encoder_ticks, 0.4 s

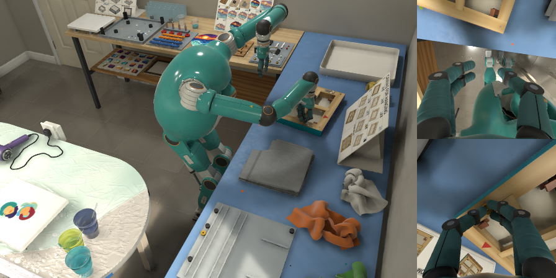R joints 99 19 -56 69 -109 102 114, 535 47 863, 0 -2 -100, -67 75 -1, 2, tips 0 -8 144, 12 9 147, -12 13 146. L joints 122 71 -57 136 -56 97 7, 292 137 1052, 0 1 -100, -1 -100 -1, 40, tips 0 29 146, 12 -28 147, -12 -28 147. Torso joints 414. Base. Camera 627 -1414 2027, -29 68 -67, 94 34 -7
3174,2270,1409,2836,808,3205,3346,2,0,-8,144,12,9,147,-12,13,146,3436,2854,1398,3597,1408,3149,2130,40,0,29,146,12,-28,147,-12,-28,147,414,0,0,2048

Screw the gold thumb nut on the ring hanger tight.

3147,2252,1449,2837,759,3225,3874,0,0,1,140,12,0,143,-12,4,143,3436,2855,1398,3595,1408,3150,2127,40,0,29,146,12,-28,147,-12,-28,147,414,0,0,2048
